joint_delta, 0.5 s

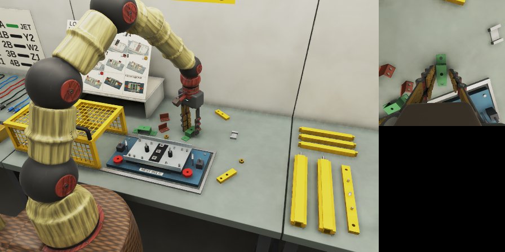R joints 20 22 29 86 0 43 5, 596 -203 853, 0 0 -100, -42 -91 0, 40. Torso joints 157. Camera -364 -461 1603, 77 22 -60, 25 -97 -2

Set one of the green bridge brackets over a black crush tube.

R502499500501507499493479
